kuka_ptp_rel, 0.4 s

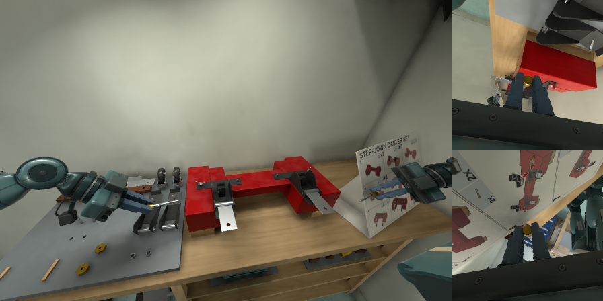R joints 75 94 -94 54 153 -97 21, 320 -588 156, 31 76 -58, -80 -12 -59, 14. L joints 80 57 -80 109 115 -59 135, 437 111 184, 1 -70 -71, 100 2 0, 14. Torso joints 433. Base. Head -15 31. Camera 116 -24 525, 83 -23 -52, -27 -96 0

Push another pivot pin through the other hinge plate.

R: PTP_REL {A1 0.00, A2 -2.14, A3 0.93, A4 -0.54, A5 0.44, A6 3.10, A7 3.10}
R: GRIP(0.5)
L: PTP_REL {A1 0.00, A2 -0.04, A3 -0.01, A4 -0.05, A5 0.00, A6 -0.01, A7 -0.01}
L: GRIP(0.5)
